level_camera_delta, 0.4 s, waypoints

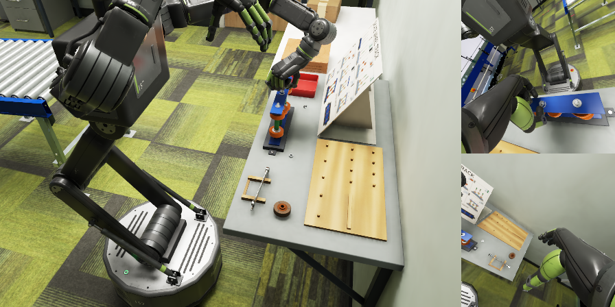R 4 318 707, 0 100 0, 96 0 -27, 96, tips 15 -12 123, 21 106 124, 4 106 125, -13 107 122, -28 104 102. L 147 641 1019, 0 100 1, 98 0 18, 11, tips 17 -29 106, 17 -65 107, 6 -44 74, -10 -40 66, -21 -39 59. Base. Camera 1599, -2 67 75, 100 3 0

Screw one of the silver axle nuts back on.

R499500500 L502503501500402499499t501500500i500500500m500500500r500500499l501500500 B500500500
